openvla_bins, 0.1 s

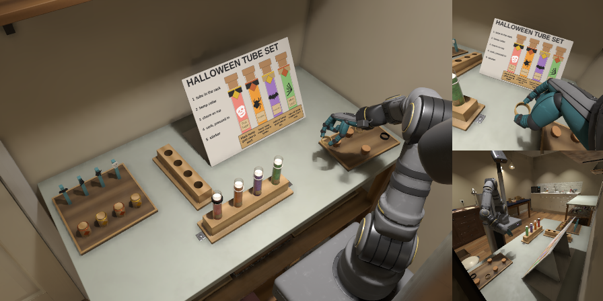R 301 -37 1125, -45 74 50, -44 -67 60, 15, tips 13 20 104, 13 57 105, 5 37 53. Base. Camera 960, 0 -67 -74

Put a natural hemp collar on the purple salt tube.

112 133 119 128 119 119 0 128 128 128 128 128 128 128 128 128 128 128 128
